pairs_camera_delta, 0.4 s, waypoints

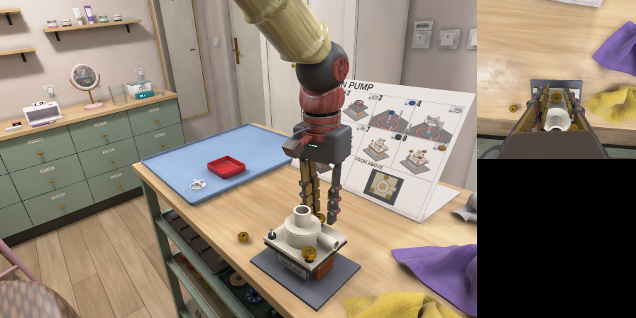R 165 102 611, 11 90 42, 69 23 -69, 32. Camera 466, -11 -90 -42

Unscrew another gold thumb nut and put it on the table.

position x=+3 y=+2 z=-6 rotation rx=+5.2 ry=+40.9 rz=+19.3 grip=-14
